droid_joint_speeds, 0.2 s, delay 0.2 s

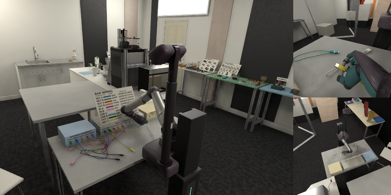R joints 19 65 33 74 115 -99 28, 546 -173 87, 16 -64 -75, -97 -26 1, 4, tips 19 33 106, 18 60 108, 6 45 63, -10 43 56, -22 42 51. Torso joints 703. Base. Camera -656 796 901, 73 -59 -34, -62 -78 4

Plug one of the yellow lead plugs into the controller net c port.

[0.28, -0.25, -0.04, 0.50, -0.69, 0.81, -0.55, 1.00, 0.000, 0.000, 0.000, 0.000, 0.000, 0.000, 0.000, 0.000, 0.000, 0.000, 0.000, 0.000, 0.000, 0.000, 0.000, 0.000, 0.000, 0.000, 0.00]
